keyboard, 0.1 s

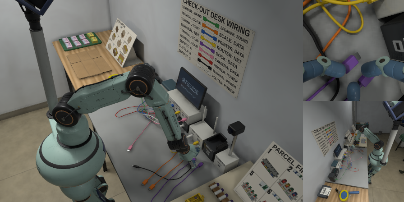R 220 1081 838, 41 87 29, 85 -25 -46, 24, tips 0 -20 132, 17 10 132, -17 10 133. Base. Camera 1112, 0 63 77, 100 0 0

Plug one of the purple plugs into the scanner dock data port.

> s1
